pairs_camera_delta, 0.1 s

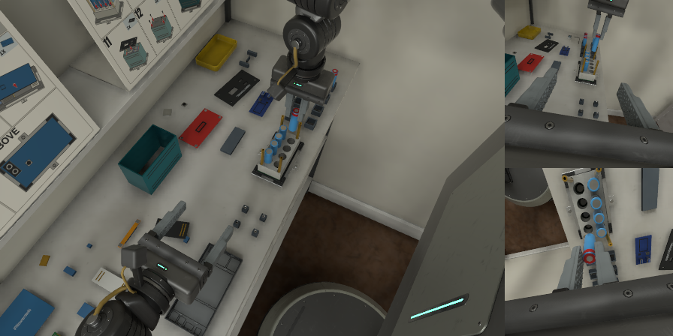R 93 -119 754, -2 51 86, -89 -40 21, 17. L -82 89 583, 46 -63 62, 88 42 -23, 82. Base. Camera 1585, 2 -51 -86

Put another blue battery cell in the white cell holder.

R: position x=-1 y=+14 z=+23 rotation rx=+0.0 ry=-0.2 rz=+0.1 grip=-8 | L: position x=+0 y=+0 z=+0 | base forward=+0 left=+0 turn_left=+0.0
